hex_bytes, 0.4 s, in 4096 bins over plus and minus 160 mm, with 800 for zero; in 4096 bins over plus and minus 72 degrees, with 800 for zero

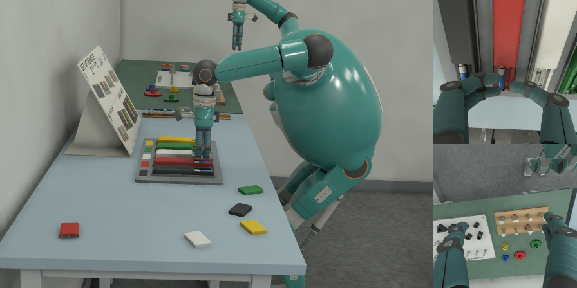R 106 307 2512, 0 100 0, -2 0 -100, 126, tips 0 -75 146, 12 74 147, -12 74 147. L -12 500 1520, 0 100 0, -6 0 100, 12, tips 0 15 129, 12 -14 131, -12 -14 131. Base. Camera 537, 2 29 96, 100 -6 0

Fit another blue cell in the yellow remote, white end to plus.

8008008008008008000008008008008008008008008008007FF7D57D0800800800E6F800800800800800800800800800800800800
